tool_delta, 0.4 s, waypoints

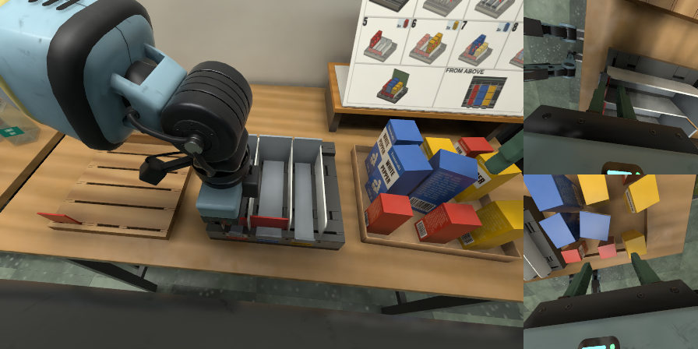R 364 240 186, 0 100 0, 100 0 -9, 70. L -47 346 170, 0 100 0, 9 0 100, 20. Base. Camera 1273, 0 81 58, 100 0 0

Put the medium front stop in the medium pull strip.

R500500500 L500500474500500500500 B500500500
